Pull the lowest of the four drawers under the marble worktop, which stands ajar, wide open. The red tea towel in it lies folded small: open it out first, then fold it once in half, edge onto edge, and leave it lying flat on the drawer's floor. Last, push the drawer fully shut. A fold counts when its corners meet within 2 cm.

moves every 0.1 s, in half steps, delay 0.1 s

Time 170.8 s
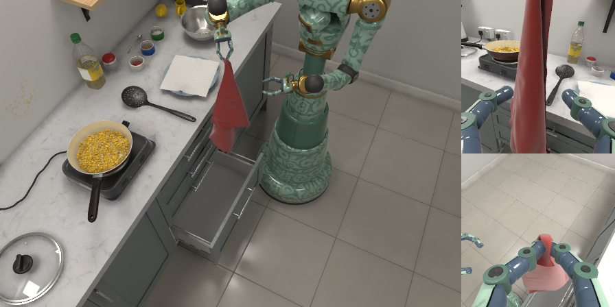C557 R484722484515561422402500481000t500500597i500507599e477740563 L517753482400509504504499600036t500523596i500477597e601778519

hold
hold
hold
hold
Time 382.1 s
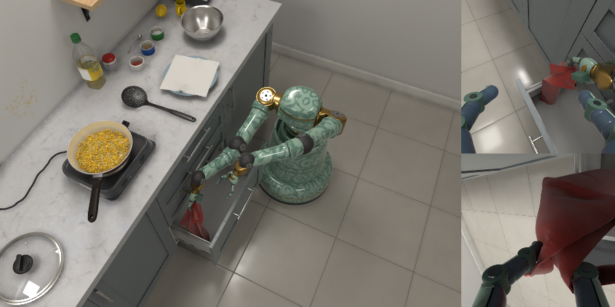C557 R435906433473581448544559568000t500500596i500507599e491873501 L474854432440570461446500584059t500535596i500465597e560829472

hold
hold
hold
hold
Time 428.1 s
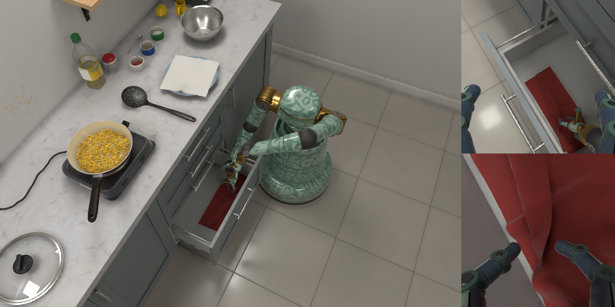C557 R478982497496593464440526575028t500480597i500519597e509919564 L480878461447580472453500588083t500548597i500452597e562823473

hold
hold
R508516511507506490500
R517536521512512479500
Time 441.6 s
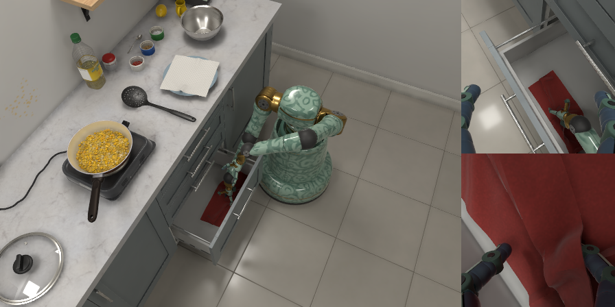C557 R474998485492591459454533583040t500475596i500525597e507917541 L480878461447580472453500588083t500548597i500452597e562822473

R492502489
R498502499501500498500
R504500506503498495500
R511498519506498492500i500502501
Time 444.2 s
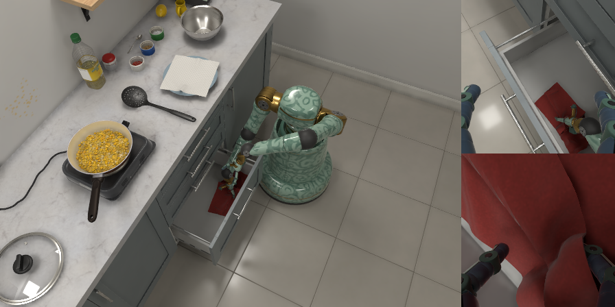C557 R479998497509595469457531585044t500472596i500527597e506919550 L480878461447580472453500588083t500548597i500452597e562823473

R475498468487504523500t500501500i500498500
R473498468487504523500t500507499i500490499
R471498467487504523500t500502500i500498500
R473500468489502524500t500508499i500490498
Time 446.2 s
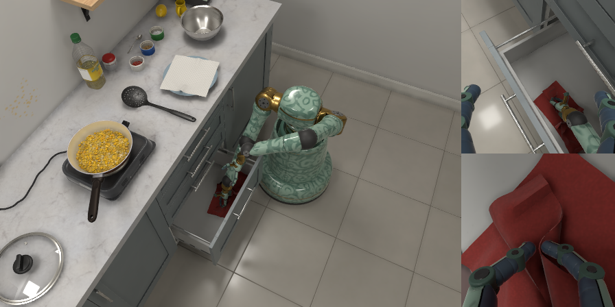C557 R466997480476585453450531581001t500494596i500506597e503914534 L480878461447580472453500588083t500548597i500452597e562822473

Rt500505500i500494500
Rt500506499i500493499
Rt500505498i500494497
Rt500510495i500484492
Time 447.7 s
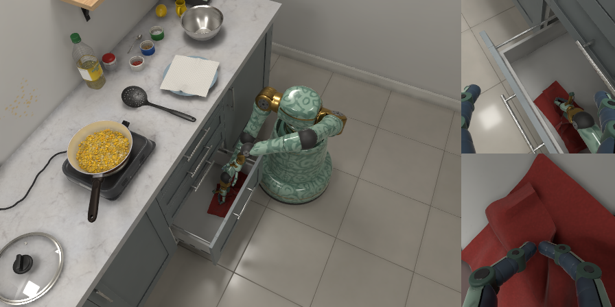C557 R463992486477586455450529581005t500491596i500507596e506918548 L480878461447580472453500588083t500548597i500452597e562822473

R507466532503500488500t500491500i500511500e493500548
R509472528503500488500t500496500i500505500
R508480521503500488500t500493500i500508500
R507488514
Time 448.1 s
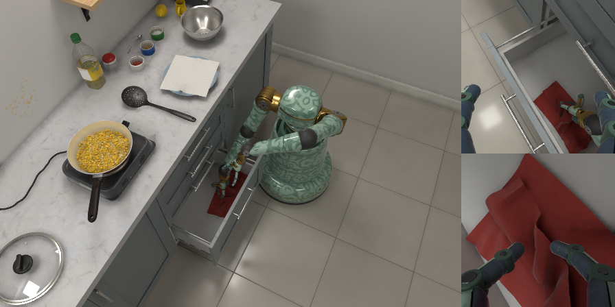C557 R465985492484589457453532582022t500483596i500516596e505918557 L480878461447580472453500588083t500548597i500452597e562822473

R505492509502500496500
R503496504
hold
hold
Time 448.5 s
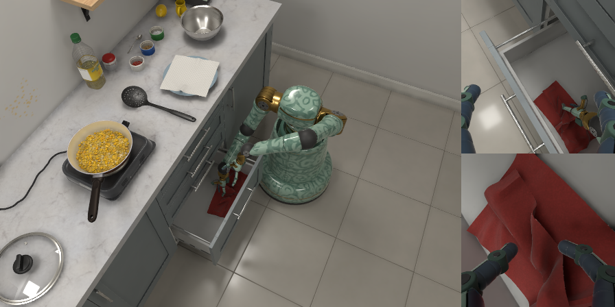C557 R465985494487590458453532583030t500479596i500520596e505918558 L480878461447580472453500588083t500548597i500452597e562822473

R497512492497500505500
R494530484497500512500
R495540482496500514500
R496542485497500512500
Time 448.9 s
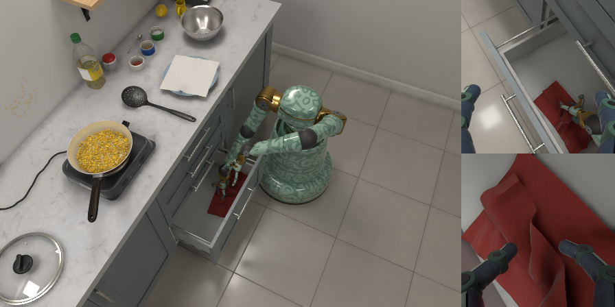C557 R464990491481588456451531582030t500479596i500520596e505918552 L480878461447580472453500588083t500548597i500452597e562822473

R498536486498500510500
R501530487497500507500
R502520490496500505500
R505512489496500503500
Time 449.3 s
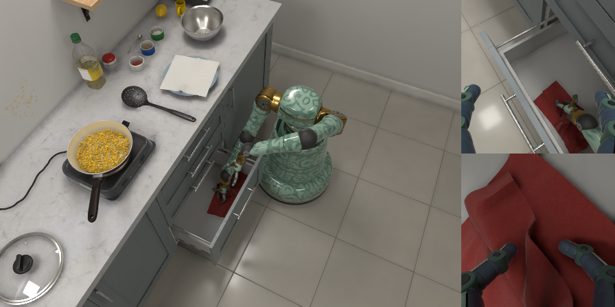C557 R464998488476585453450530581030t500479596i500520596e504917542 L480878461447580472453500588083t500548597i500452597e562822473

R510504487
R514498484499500502500
R516496485
R517494483
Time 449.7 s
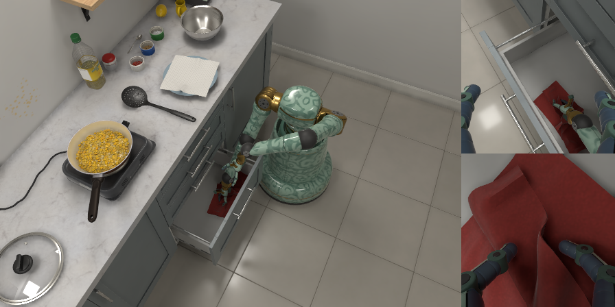C557 R466999485475585453449531581030t500479596i500520596e504916538 L480878461447580472453500588083t500548597i500452597e562822473

R514494484
R512494488
R508494493
hold
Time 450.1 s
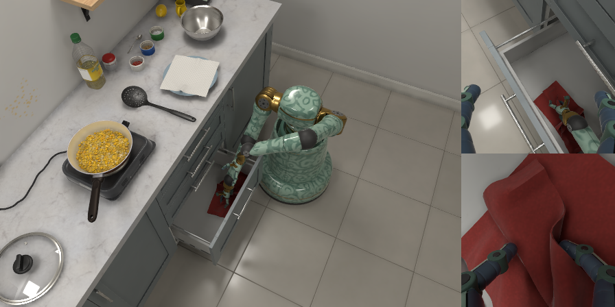C557 R468998482476585453449531581030t500479596i500520596e506916537 L480878461447580472453500588083t500548597i500452597e562822473

R502496501
hold
hold
R503496499503500504500t500505499i500493499
R504496497504500506500t500504500i500496500
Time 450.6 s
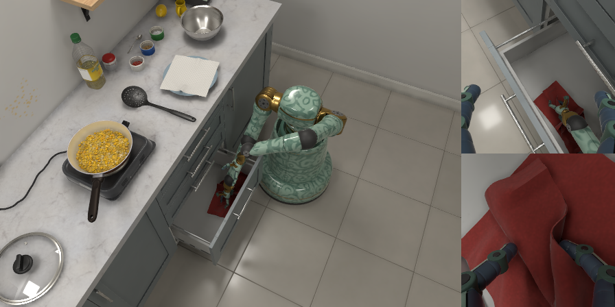C557 R468999482475585453449529581029t500480596i500520596e506916536 L480878461447580472453500588083t500548597i500452597e562822473

R504496500i500495499
R504496502501500503500t500508498i500489497
Rt500502500i500496500
Rt500507498i500490497
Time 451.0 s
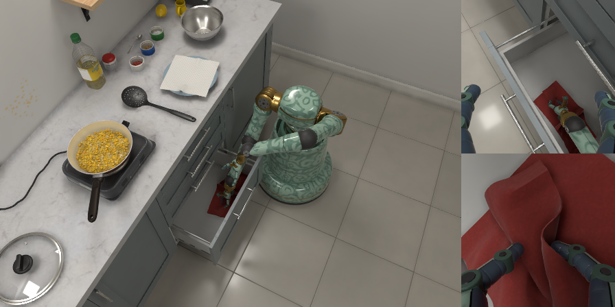C557 R469999482473585454449527581013t500487595i500511595e507916536 L480878461447580472453500588083t500548597i500452597e562822473

R501498503t500500501i500500501
Rt500506499i500493498
R498496504t500502502i500500503
hold
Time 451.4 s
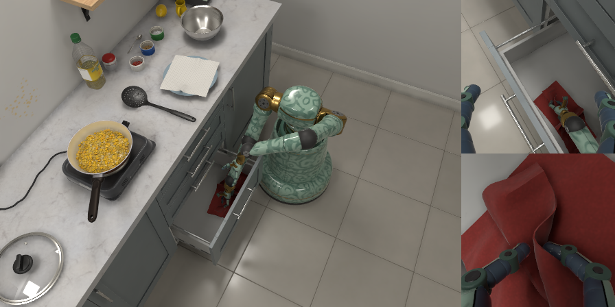C557 R468999482473585454448527581005t500491595i500507595e507916536 L480878461447580472453500588083t500548597i500452597e562822473

R500498504t500502501i500500502
R500498504t500505500i500496500
R499496506t500505500i500495500
Rt500505500i500495500
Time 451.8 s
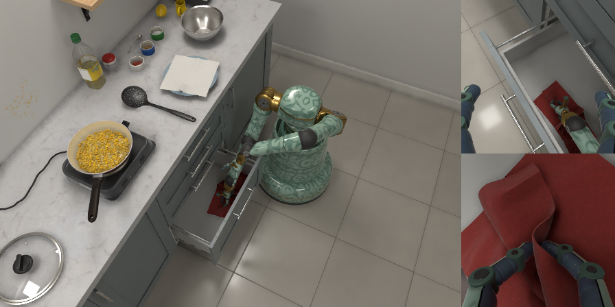C557 R468999483473585454448527581000t500494597i500506597e506916536 L480878461447580472453500588083t500548597i500452597e562822473

Rt500505500i500495500
R499496502t500506499i500493499
Rt500507499i500492499
R502494501t500506497i500491496
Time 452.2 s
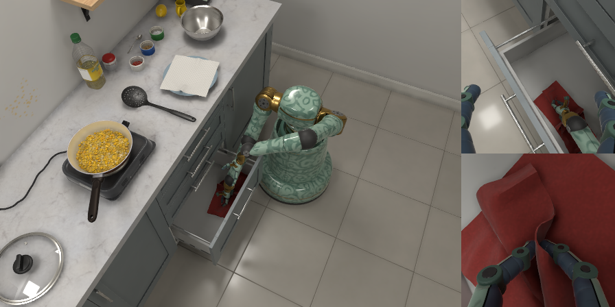C557 R468999483473585454449527581000t500496598i500505599e506916536 L480878461447580472453500588083t500548597i500452597e562822473

R504490497t500513493i500482490
R505484494t500518489i500475483
R507476490t500519489i500474483
R509476491i500475484
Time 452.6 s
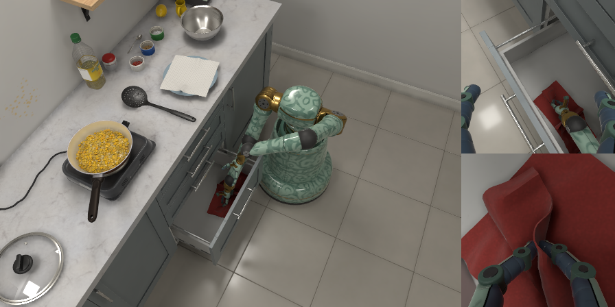C557 R468997482473585454448527581000t500499597i500504598e508917539 L480878461447580472453500588083t500548597i500452597e562822473

R505482494t500516491
hold
hold
Rt500516490
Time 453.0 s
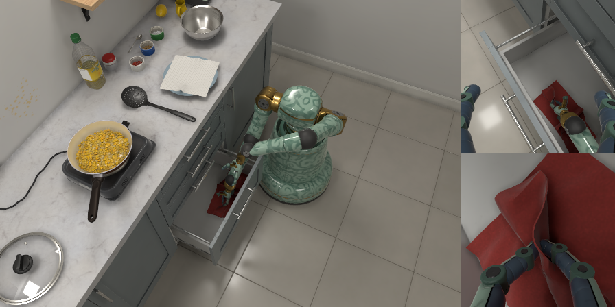C557 R469995481473585454448527581000t500499597i500505599e510918540 L480878461447580472453500588083t500548597i500452597e562822473

hold
hold
Ri500474483
R502496501
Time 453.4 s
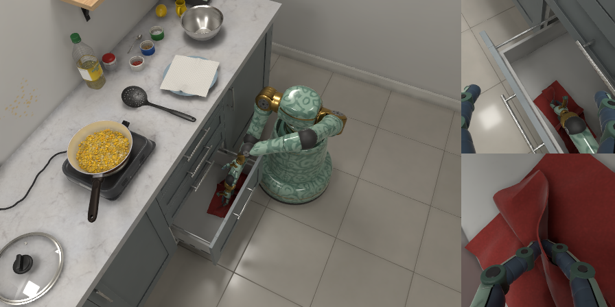C557 R469995481473585454448527581000t500499597i500505599e510918540 L480878461447580472453500588083t500548597i500452597e562822473

R504496502
hold
hold
hold
R507486490497488501500
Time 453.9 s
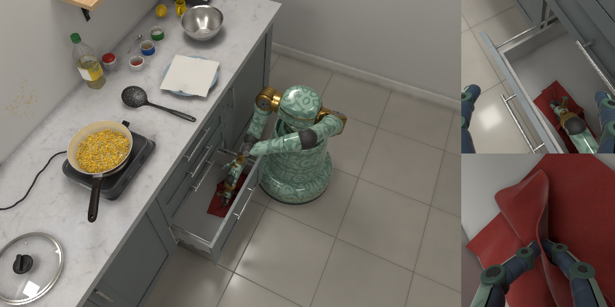C557 R469995481473585454449527581000t500499597i500505599e510918540 L480878461447580472453500588083t500548597i500452597e562822473

R515474478496478500500
R522474473495474502500
R524478472495472502500
R524484476494474504500
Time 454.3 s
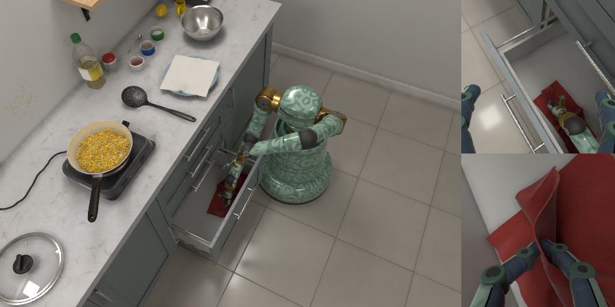C557 R473991476480583448436529571000t500499597i500505599e508918542 L480878461447580472453500588083t500548597i500452597e562822473

R525492481494474504500
R525502485494474504500
R519508491494474504500
R518512500496474503500
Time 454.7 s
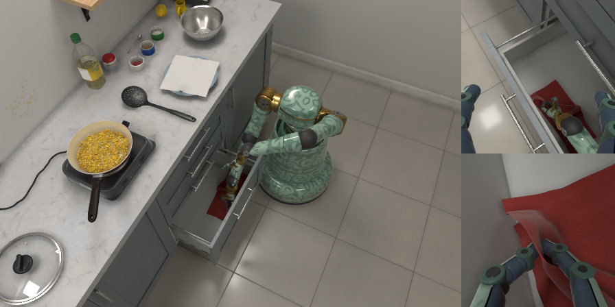C557 R478991472489580441423530556000t500499597i500505599e506917541 L480878461447580472453500588083t500548597i500452597e562822473

R514514507498474504500
R511512510499478506500
R509506509498484508500
R508502506
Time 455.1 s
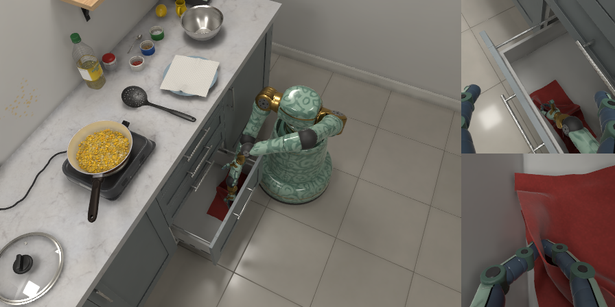C557 R480994473496579439413528541000t500499597i500505599e504916540 L480878461447580472453500588083t500548597i500452597e562822473

hold
R502496501500498500500
hold
hold
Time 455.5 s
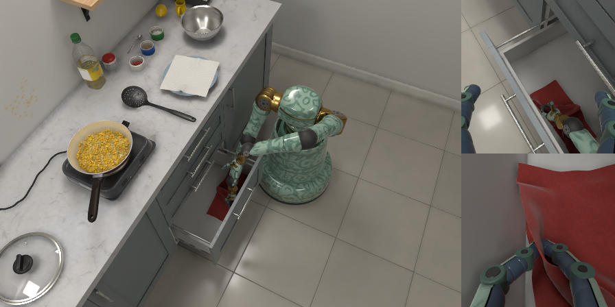C557 R481994473497579439412527539000t500499597i500505599e504916539 L480878461447580472453500588083t500548597i500452597e562822473

hold
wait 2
R502494501
hold
hold
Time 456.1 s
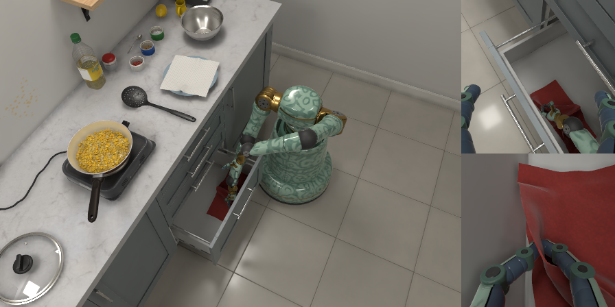C557 R481994473497579439412527539000t500499597i500505599e504916540 L480878461447580472453500588083t500548597i500452597e562822473

hold
R506500507502500496500
R511506514505498494500
R510510520507496490500
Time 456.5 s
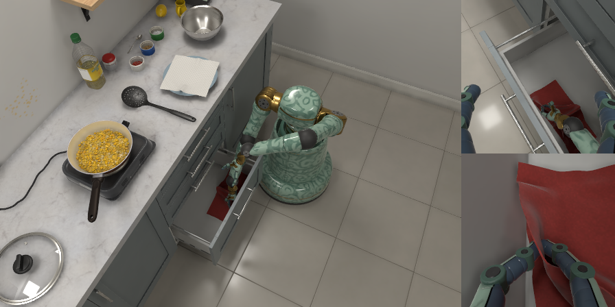C557 R481995474499580439412528539000t500499597i500505599e504916540 L480878461447580472453500588083t500548597i500452597e562822473

R511510523506496487500
R512508521505496489500
R511506519506496492500
R509504513503498493500
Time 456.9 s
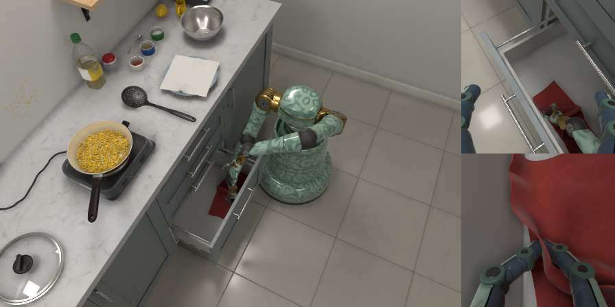C557 R484998479507582443414534538000t500499597i500505599e504916540 L480878461447580472453500588083t500548597i500452597e562822473

R507502510503498495500
R504498506502498496500
hold
hold
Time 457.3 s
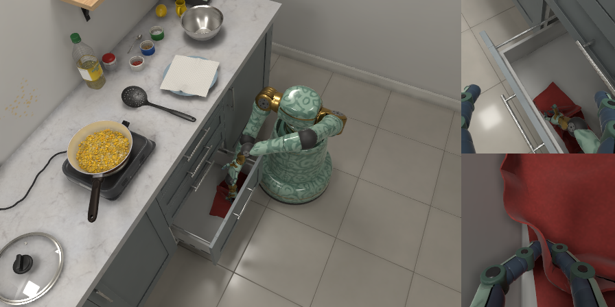C557 R485999480511583445415536537000t500499597i500505599e504916539 L480878461447580472453500588083t500548597i500452597e562822473

hold
R495482502508504511500e484500530
R493468501515506520500e476502551
R493458501516508523500e482500547
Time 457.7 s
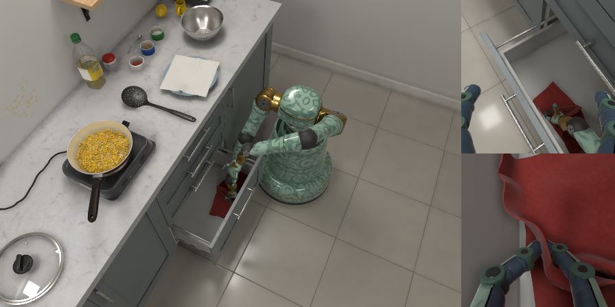C557 R483996480504586450413527540000t500499597i500505599e501916545 L480878461447580472453500588083t500548597i500452597e562822473

R482448500516510523500e490500535
R472440502517512526500e494500528
R465436504516512527500
R459434507514512526500
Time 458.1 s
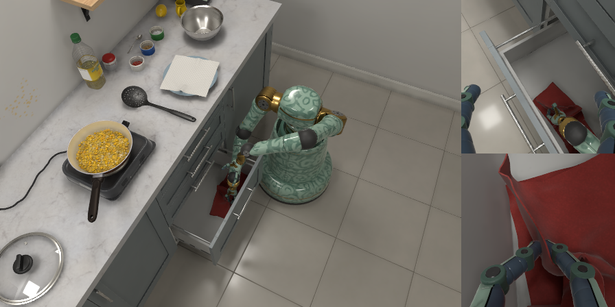C557 R478984481484590461413506549000t500499597i500505599e499916552 L480878461447580472453500588083t500548597i500452597e562823473

R455434512514510526500
R452438513514510526500
R451446515512510526500
R451456519512510526500
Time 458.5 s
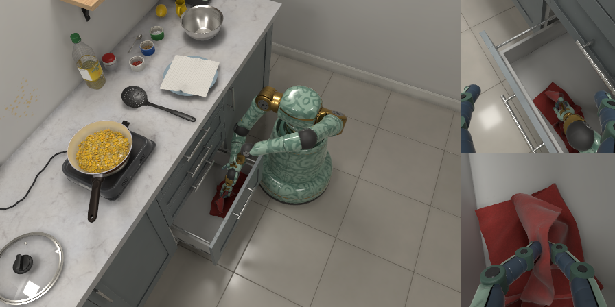C557 R467971484464589471418484555000t500498597i500505599e496914555 L480878461447580472453500588083t500548597i500452597e562823473

R450464521513510528500
R452476522513510528500e486492496
R457486522511508527500
R463498522511508527500
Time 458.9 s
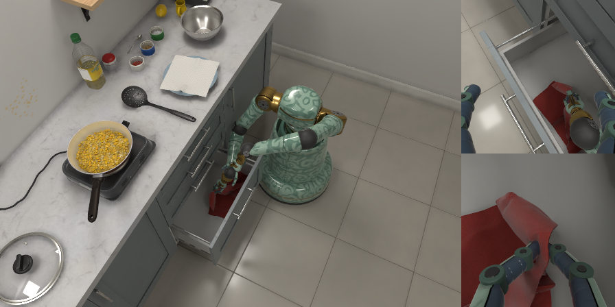C557 R456966488444581482428463558000t500499597i500505599e493913555 L480878461447580472453500588083t500548597i500452597e562823473

R469510519510508527500
R476518513507508523500
R485522508507506519500
R496522503504502511500
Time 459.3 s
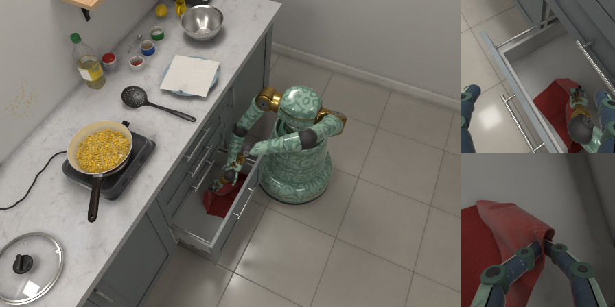C557 R450969491430571491439448560000t500499597i500505599e495914552 L480878461447580472453500588083t500548597i500452597e562822473

R504520500
R504512500
hold
hold
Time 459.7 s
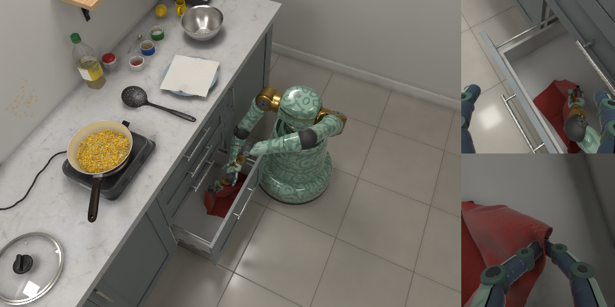C557 R450973491429570491440447559000t500499597i500505599e497915550 L480878461447580472453500588083t500548597i500452597e562822473

hold
hold
hold
R500498500
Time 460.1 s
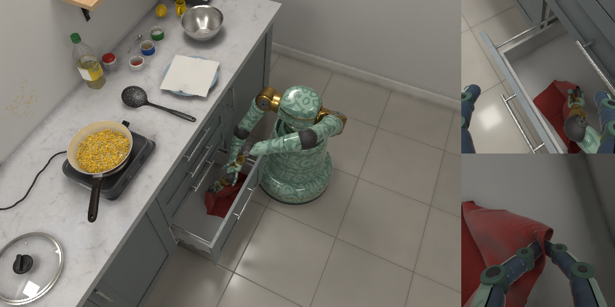C557 R450973491429570491440447559000t500499597i500505599e497915550 L480878461447580472453500588083t500548597i500452597e562822473

hold
hold
R502498501
hold
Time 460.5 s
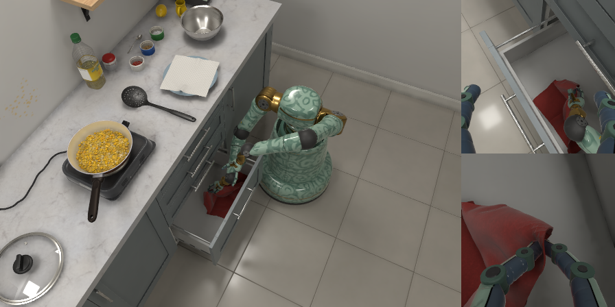C557 R450973491429570491440447559000t500499597i500505599e497915550 L480878461447580472453500588083t500548597i500452597e562822473

hold
hold
hold
hold
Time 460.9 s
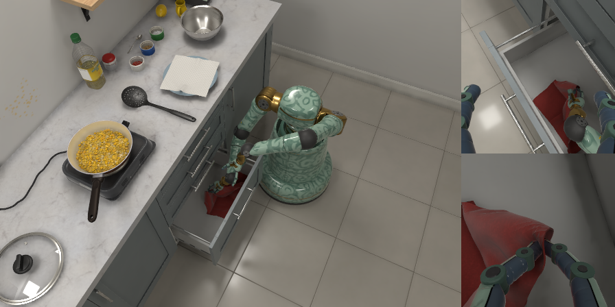C557 R450973491429570491440447559000t500499597i500505599e497915550 L480878461447580472453500588083t500548597i500452597e562822473

hold
hold
hold
hold
